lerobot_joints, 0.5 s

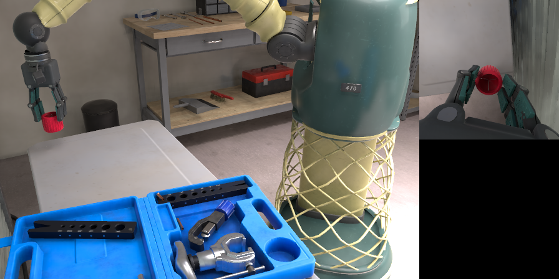R joints 155 41 -26 81 -25 -59 -50, 616 -810 110, -1 0 -100, 32 -95 -1, 51. Torso joints 505. Camera 1447 -67 518, -85 -28 -44, -30 95 -2
{"j1.pos": 155.4, "j2.pos": 41.3, "j3.pos": -26.4, "j4.pos": 80.6, "j5.pos": -24.5, "j6.pos": -59.0, "j7.pos": -49.7, "grip.pos": 45, "t1.pos": 505.1}

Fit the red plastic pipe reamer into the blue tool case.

{"j1.pos": 155.7, "j2.pos": 34.1, "j3.pos": -23.3, "j4.pos": 86.8, "j5.pos": -22.0, "j6.pos": -57.7, "j7.pos": -43.7, "grip.pos": 37, "t1.pos": 505.2}
